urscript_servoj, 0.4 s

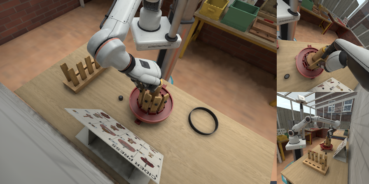R joints -62 47 54 -10 124 -166, 243 588 250, -3 0 -100, -100 -8 3, 0, tips 22 54 176, 24 82 178, 9 64 89, -15 61 80, -31 59 72. Torso joints 512. Base. Camera 383 941 783, -18 -51 -84, -98 20 8
servoj([-1.0899, 0.8248, 0.9509, -0.1816, 2.1578, -2.8918])
rq_move(255)
set_thumb([0.022, 0.054, 0.176])
set_index([0.024, 0.082, 0.178])
set_middle([0.009, 0.064, 0.089])
set_ring([-0.015, 0.061, 0.080])
set_little([-0.031, 0.059, 0.072])
set_torso([0.512])
set_base([0.000, 0.000, 0.0000])

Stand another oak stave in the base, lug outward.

servoj([-1.0894, 0.8299, 0.9682, -0.1653, 2.1279, -2.8876])
set_thumb([0.026, 0.068, 0.171])
set_index([0.026, 0.067, 0.173])
set_ring([-0.015, 0.060, 0.080])
set_little([-0.030, 0.059, 0.073])
